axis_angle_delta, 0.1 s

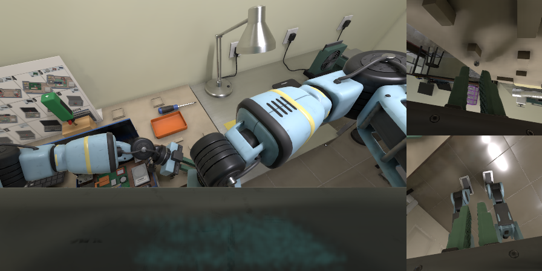R 227 -22 972, 0 0 -100, 0 -100 0, 11. L 363 35 848, -5 -79 -61, 100 -7 0, 16. Base. Head 0 54. Camera 106 0 1417, 58 0 -81, 0 -100 0

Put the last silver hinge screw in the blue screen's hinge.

right position: 0.0 0.0 0.0
left position: 0.0 -0.4 -0.9; rotation: 0.10 0.73 -0.68 0.3
base: 0.0 0.0 0.0
head: -0.1 0.0
